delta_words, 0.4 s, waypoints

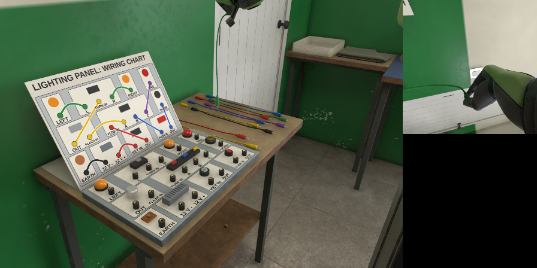R 93 120 1088, 27 54 79, -70 -45 55, 0, tips 16 36 125, 16 58 127, 7 45 63, -10 43 56. Camera 1332, 0 47 88, 100 -1 0

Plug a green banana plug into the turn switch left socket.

R right 0 tipaway 0 close 1t502515495i502484495m500500500r500500500
